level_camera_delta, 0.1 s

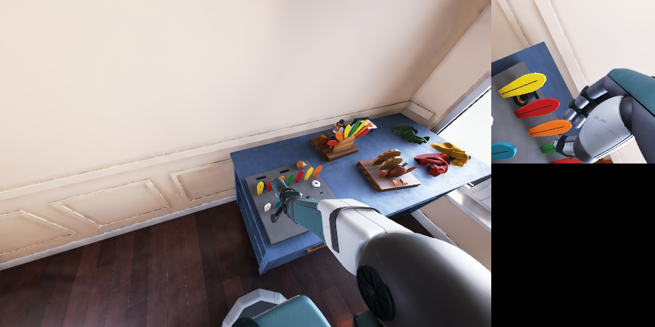R 155 651 383, 27 91 32, -40 -20 89, 23, tips 15 28 124, 21 65 125, 4 66 125. Base. Head 70 50. Camera 855, 0 77 64, 100 0 0

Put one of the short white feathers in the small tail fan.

R500500500500500500501t499500500i500500500m500501500 B470500501
